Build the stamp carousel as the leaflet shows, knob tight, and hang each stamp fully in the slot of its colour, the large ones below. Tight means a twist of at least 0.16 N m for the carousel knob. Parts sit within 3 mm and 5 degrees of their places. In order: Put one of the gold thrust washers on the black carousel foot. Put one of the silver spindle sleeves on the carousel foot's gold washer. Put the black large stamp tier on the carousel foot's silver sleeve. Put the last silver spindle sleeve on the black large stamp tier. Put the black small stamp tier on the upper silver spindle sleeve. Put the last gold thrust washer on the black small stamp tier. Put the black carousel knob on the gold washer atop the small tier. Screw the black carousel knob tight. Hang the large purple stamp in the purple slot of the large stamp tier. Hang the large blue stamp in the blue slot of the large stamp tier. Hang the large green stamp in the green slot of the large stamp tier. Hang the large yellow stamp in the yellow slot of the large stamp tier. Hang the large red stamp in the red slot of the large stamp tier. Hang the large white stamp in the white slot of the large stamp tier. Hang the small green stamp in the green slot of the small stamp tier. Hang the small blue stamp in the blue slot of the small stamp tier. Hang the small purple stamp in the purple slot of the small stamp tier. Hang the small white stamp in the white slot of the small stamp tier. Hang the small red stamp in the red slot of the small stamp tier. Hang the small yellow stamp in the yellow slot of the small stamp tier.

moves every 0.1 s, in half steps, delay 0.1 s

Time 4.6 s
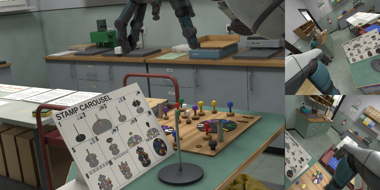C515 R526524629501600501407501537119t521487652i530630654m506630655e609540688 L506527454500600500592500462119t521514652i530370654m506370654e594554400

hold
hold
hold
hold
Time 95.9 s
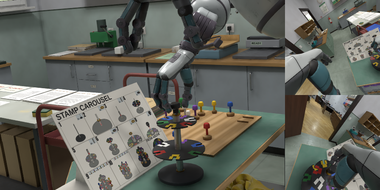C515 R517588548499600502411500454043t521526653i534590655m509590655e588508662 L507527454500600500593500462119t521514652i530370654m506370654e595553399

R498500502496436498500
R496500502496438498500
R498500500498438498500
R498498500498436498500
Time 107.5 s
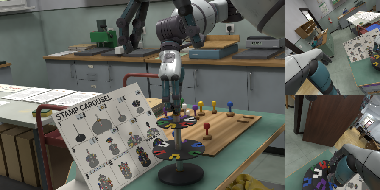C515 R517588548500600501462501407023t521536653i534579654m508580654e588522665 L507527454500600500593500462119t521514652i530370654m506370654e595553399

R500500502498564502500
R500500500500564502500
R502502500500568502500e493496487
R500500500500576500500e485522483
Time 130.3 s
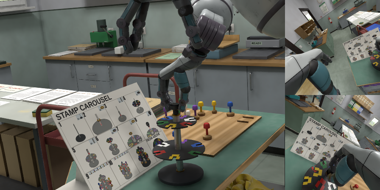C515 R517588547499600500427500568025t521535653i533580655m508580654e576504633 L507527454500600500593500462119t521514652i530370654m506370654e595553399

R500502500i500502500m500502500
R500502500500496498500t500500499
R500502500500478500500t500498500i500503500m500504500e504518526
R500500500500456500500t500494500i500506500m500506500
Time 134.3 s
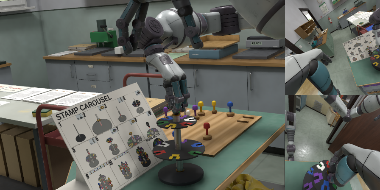C515 R517589548500600502530501405024t521536653i534579654m509580654e579535648 L507527454500600500593500462119t521514652i530370654m506370654e595554399

R500500502496592502500
R500500500496584502500i499493498e532436554
R500500500498576502500
R500500502498570502500
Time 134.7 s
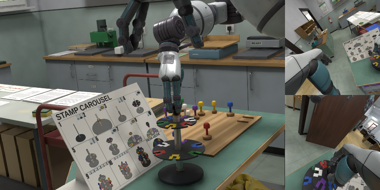C515 R517589548500600501469501405023t521536653i534579655m509580654e587525663 L507527454500600500593500462119t521514652i530370654m506370654e595554399

R500500500498566502500
R500500502498564502500
R500500500500564502500
R500500500500564502500
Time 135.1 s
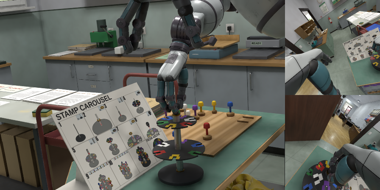C515 R517589548500600500430500429023t521536653i534579655m509580654e589512665 L507527454500600500593500462119t521514652i530370654m506370654e595553399

R500500500502572500500e487510483
R500502500502584500500
R500502500502596502500
R500500498502604502500e459496423
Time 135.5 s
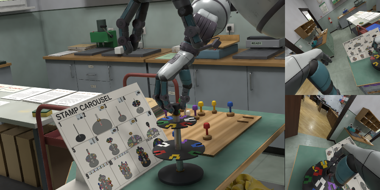C515 R517589548501600499403501476023t521536653i534579655m509580654e587511661 L507527454500600500593500462119t521514652i530370654m506370654e595553399

R500502498502608500500e455496405
R500502498502608500500
R500500498504592500500e463496403
R500500498504572500500e474484418
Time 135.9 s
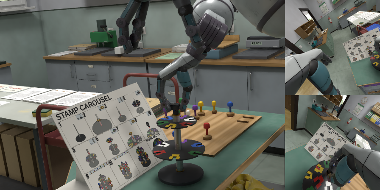C515 R517589547500600498412501548023t521535653i534579654m509579654e579512645 L507527454500600500593500462119t521514652i530370654m506370654e595553399

R500500500504542498500
R500500500504518498500
hold
hold
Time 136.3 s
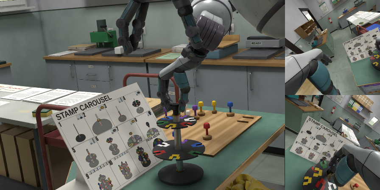C515 R517589547500600500428500569023t521535653i534579654m509579654e575511634 L507527454500600500593500462119t521514652i530370654m506370654e595553399

R500500500500504500500t503509498i499495499m500496499
R500500500500508500500t501504499i500498499m500499499
R500500500500508500500t499500500i500501500m500501500
Rt500499500
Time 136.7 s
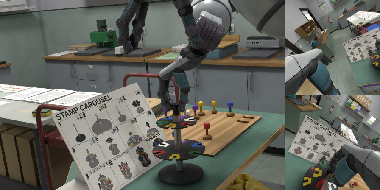C515 R517589547500600500430500571024t521535653i534579654m509580654e575511633 L507527454500600500593500462119t521514652i530370654m506370654e595553399

Rt500499500i500501500m500501500
R500502500500496500500t500499500i500501500m500501500
R500502500500478500500t500498500i500502500m500503500
R500500502500456500500t500494500i500507500m500507500e513486539
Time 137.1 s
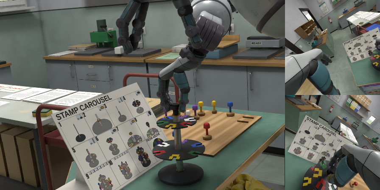C515 R517589547500600500429500570027t520533653i534581655m509581654e575511633 L507527454500600500593500462119t521514652i530370654m506370654e595553399

R500500502500426500500t501492500i500509500m500510500
R502500502500404500500t501494500m500507500e536488591
R502498504498394500500t501498500m500503500
R502496504498392500500i499501500e547502600
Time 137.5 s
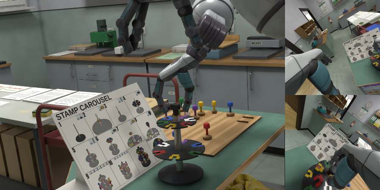C515 R517589547500600501403500523043t521526653i534589655m509591654e579509645 L507527454500600500593500462119t521514652i530370654m506370654e595554399

R502500504496396500500
R500498502496404500500e538492565
R498502502496416500500e527488542
R496496500496426500500
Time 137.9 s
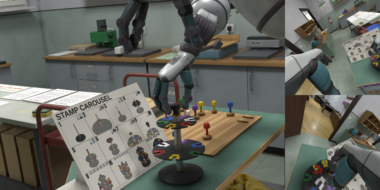C515 R517589548500600502411501455043t521526653i533590655m509590654e587509660 L507527454500600500593500462119t521514652i530370654m506370654e595554399

R498498500496432498500
R500500500496436498500
R498500502496438500500
R498498502498438500500
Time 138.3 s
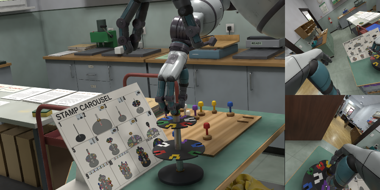C515 R517589548500600501441500419043t521526653i533590655m509590654e589511664 L507527454500600500593500462119t521514652i530370654m506370654e595553399

R498500500498432498500
R500498498500426498500
R500500498500418498500
R498498498500412498500
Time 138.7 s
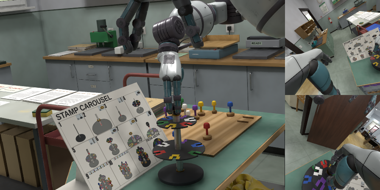C515 R517589548499600500486500401043t521526653i533590655m509590654e587525663 L507527454500600500593500462119t521514652i530370654m506370654e595553399

R498502498500404498500e458546417
R498500498500398498500
R500498496502406498500e457506399
R500498496502424498500
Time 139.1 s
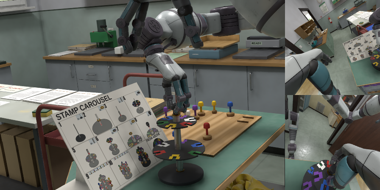C515 R516589548499600499551499414043t521526653i533590655m509590654e580536649 L507527454500600499593499462119t521514652i530370654m506370654e595553399

R500498498502452498500
hold
hold
hold
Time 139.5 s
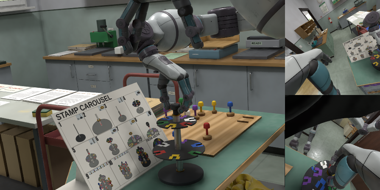C515 R516589548500600499573499432043t521526653i533590655m509590654e575536637 L507527454500600500593500462119t521514652i530370654m506370654e595553399

R500500500502498500500
R500500498502494500500t500504500i500496500m500497500
R500500498500492500500t500508500i500493500m500493500
R500500498500494500500t500511500i500490500m500490500
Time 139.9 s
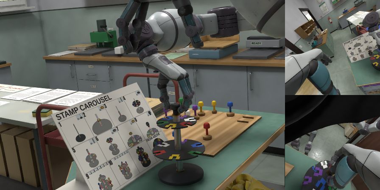C515 R516589548500600500575500434040t521528653i533588655m509589654e575536636 L507527454500600500593500462119t521514652i530370654m506370654e595553399

Rt500510500i500490500m500489500
Rt500503500i500498500m500499500
R502500500500504500500t500505498i500499499m500500499
R500502500500520500500t501510497i499497498m500499498e506496523
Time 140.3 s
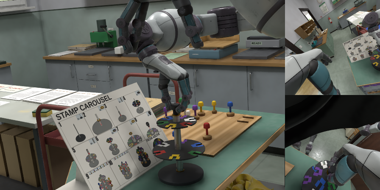C515 R516589548500600500576500435026t521535654i533581655m509581655e575536635 L507527454500600500593500462119t521514652i530370654m506370654e595553399

R500502502500544500500t501510497
R502500502500574500500t502511497i500495499m500495499e528498580
R502500502498594500500
R502498500498602500500e545480601
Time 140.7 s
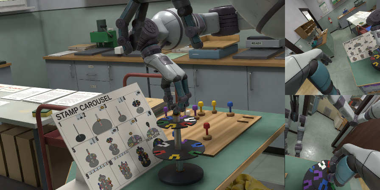C515 R516589548500600501547501412024t521537653i534581654m509581654e577535644 L507527454500600500593500462119t521514652i530370654m506370654e595554399

R502500500498600502500i499495499
R502500500498592502500e539446573
R502500500496582502500
R502500500496574502500e524428534
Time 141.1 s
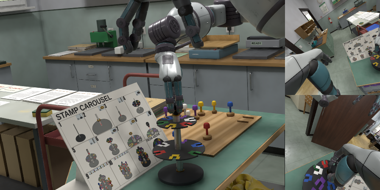C515 R517589548501600501481501402024t521536653i534580654m509581654e585528661 L507527454500600500593500462119t521514652i530370654m506370654e595554399

R502500500498568502500
R500500498500564502500
R500500500500564502500
R500500500500564502500
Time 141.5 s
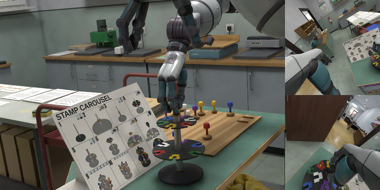C515 R517589548501600500438501421024t521536653i534580654m509580654e589513665 L507527454500600500593500462119t521514652i530370654m506370654e595553399

R500500500500562502500
R500500500500556502500
R498500500502548502500e490484477
R498500500502530500500
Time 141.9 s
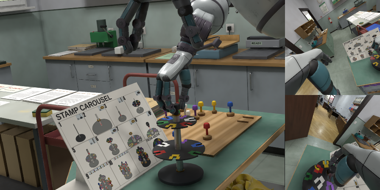C515 R517589548500600499412500453023t521536652i534580654m509581654e589507663 L507527454500600500593500462119t521514652i530370654m506370654e595553399

R498500500502514500500
R498500500
hold
Rt504512498i499494499m500495498
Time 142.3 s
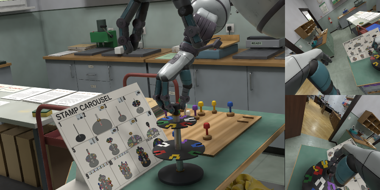C515 R517589548500600500408500462023t520536652i534580654m509581654e588505660 L507527454500600500593500462119t521514652i530370654m506370654e595553399

R498500500500504500500t505520494i498491497m499491496
R498500500500508500500t505523494i498489497m499490496
R498500500500508500500t506524493i498488497m499489496
R498500500502506500500
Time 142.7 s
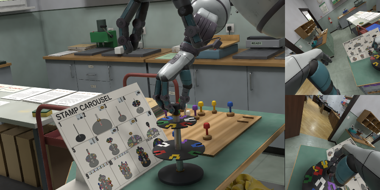C515 R517589548500600499407500465022t520537653i534579654m508580654e587506660 L507527454500600500593500462119t521514652i530370654m506370654e595553399

R498500500502516500500
R498500500500530500500
R498500500500538502500
R498500500502540502500t506522494i498490497m500491496e486494473
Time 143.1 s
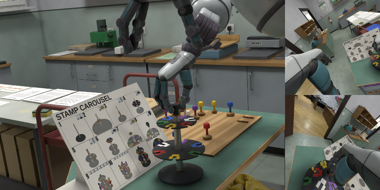C515 R517589548500600499403500478022t520537653i534579655m508580654e586506658 L507527454500600500593500462119t521514652i530370654m506370654e595553399

R498500500502540500500
R498500500502542500500t508521494i498491497e483488461
R498500502500542500500t509520494
R498500502502540500500
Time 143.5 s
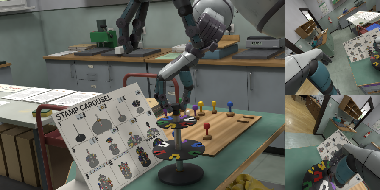C515 R517589547500600500400500505022t518537653i534578654m509580654e583505652 L507527454500600500593500462119t521514652i530370654m506370654e595553399

R500500502502530500500
R500500502502520500500t511520495
hold
hold
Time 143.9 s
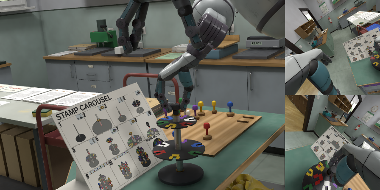C515 R517589547500600500403500523022t517537653i535578654m509580654e581505647 L507527454500600500593500462119t521514652i530370654m506370654e595553399

R500500502500498500500t511516496i498493498m499493497
R500500502500492500500t504506499i499497499m500497499e504492504
Rt500499500i500501500m500501500e504492504
hold
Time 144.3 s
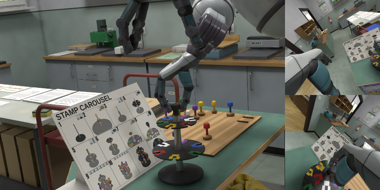C515 R517589547500600500402500519023t517536653i535579654m509580654e581504648 L507527454500600500593500462119t521514652i530370654m506370654e595553399

Rt500499500m500501500
Ri500501500m500501500
Rt500498500i500502500m500503500
Rt501493500i499508500m500506500
Rt503489500i499511500m500509501
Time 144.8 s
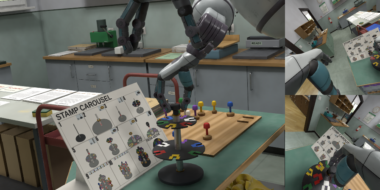C515 R517589548500600500402500520028t517534653i535581655m509583654e582504648 L507527454500600500593500462119t521514652i530370654m506370654e595553399

R500498500t504493500i499508500
R500482500m500503500
R500462500
R500450500
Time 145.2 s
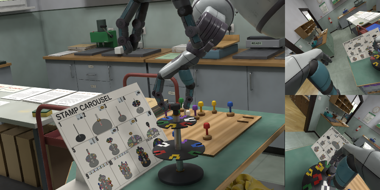C515 R517587548500600500402500520045t520525653i534590655m509590654e582503648 L507527454500600500593500462119t521514652i530370654m506370654e595553399

R500452498t501500500
R500470500
Re502488498
hold
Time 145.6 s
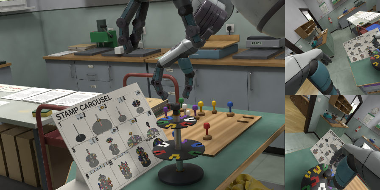C515 R517579548500600500402500520044t521525653i534590655m509590654e583499649 L507527454500600500593500462119t521514652i530370654m506370654e595553399

hold
hold
Rt500496501i499506501m500495498
Rt500484502i496519502m498480485
Rt500473502i493530501m499466461
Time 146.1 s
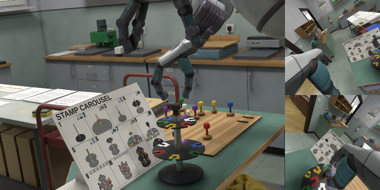C515 R517579548500600500402500520045t521525653i534591655m509589654e583498649 L507527454500600500593500462119t521514652i530370654m506370654e595553399

Rt501471499i493530498m500471449
Rt501478497i493517497m502485456
Rt500486497i494510497m501497476
Rm500500491
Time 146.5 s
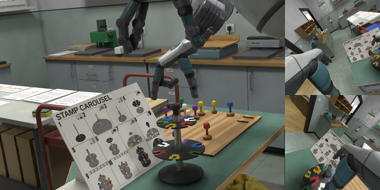C515 R517579548500600500402500520075t522494654i526625655m508554602e583498649 L507527454500600500593500462119t521514652i530370654m506370654e595553399

hold
Rm500500499
R505504518500502500500t500507501i499490502
R514514551498510502500t500510501i499489502
